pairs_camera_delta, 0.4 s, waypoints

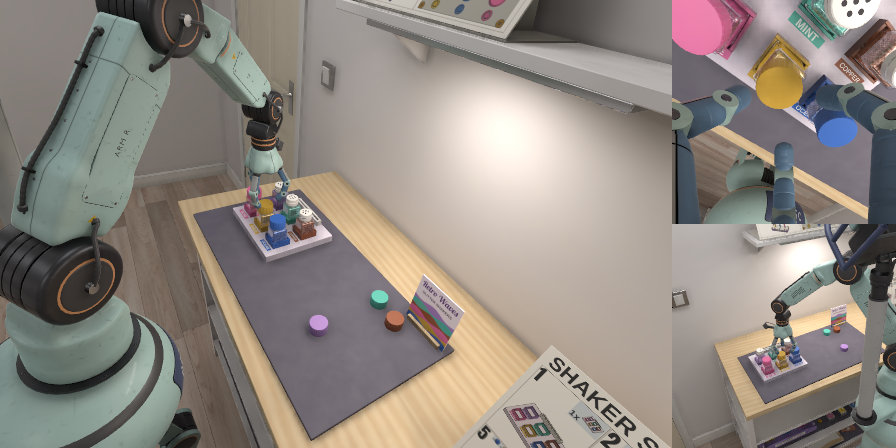R -195 -75 975, -11 79 60, 67 50 -55, 58, tips 0 -37 147, 32 18 146, -32 19 147. Base. Camera 685, 10 -79 -60

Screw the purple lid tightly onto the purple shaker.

position x=+50 y=+70 z=-75 rotation rx=+3.8 ry=-28.6 rz=-21.9 grip=+1 index index_x=+0 index_y=+0 index_z=+0 middle middle_x=+0 middle_y=+0 middle_z=+0 | base forward=+0 left=+0 turn_left=+0.0
